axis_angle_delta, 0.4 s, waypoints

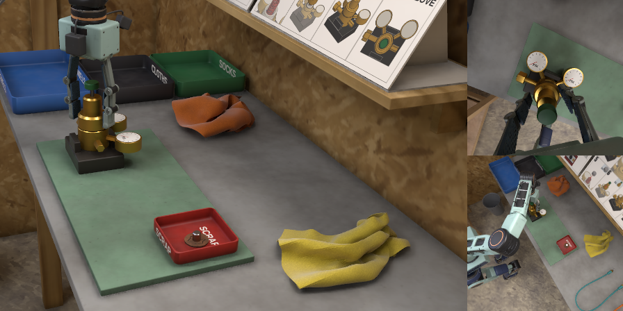R 529 66 112, 0 0 -100, 61 -79 -1, 67. Camera 229 -1071 609, 43 79 -44, 89 -45 7

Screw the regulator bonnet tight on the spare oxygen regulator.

position: 0.0 0.0 0.0; rotation: 0.08 -0.05 1.00 0.1; gripper: 4.3
